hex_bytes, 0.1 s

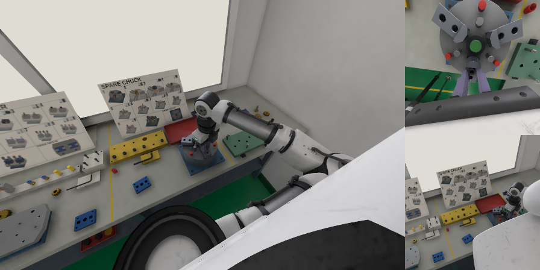R 15 477 350, 0 100 0, 67 0 74, 20. Base. Head -26 49. Camera 1453, 0 75 66, 100 0 0

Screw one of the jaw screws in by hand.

800800800800800800FFF800800800800800
